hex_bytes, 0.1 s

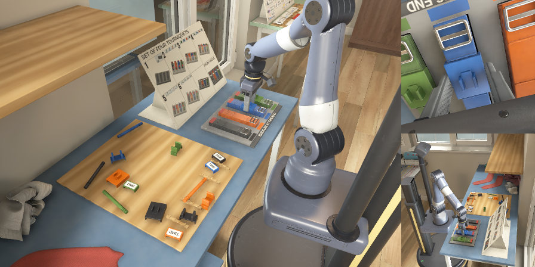R 197 659 1004, -1 100 0, -50 0 -86, 45. Base. Camera 698, 0 63 78, 100 0 0

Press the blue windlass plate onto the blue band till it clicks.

8007FF81A800800800ADE800800800
